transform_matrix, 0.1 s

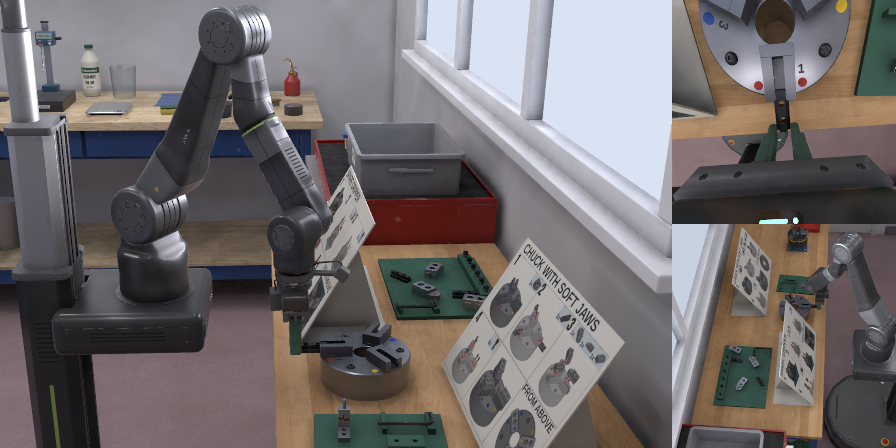R 355 -262 75, 1 0 -100, 3 -100 0, 19. Base. Camera 332 -1647 805, 6 94 -33, 100 -6 1
matrix: 1.000 0.028 0.007 0.355 0.028 -1.000 -0.003 -0.262 0.007 0.003 -1.000 0.075; gripper: 0.019
base: 0.000 0.000 0.000

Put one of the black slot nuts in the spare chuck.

matrix: 1.000 0.027 0.008 0.358 0.027 -1.000 -0.003 -0.262 0.008 0.003 -1.000 0.075; gripper: 0.000
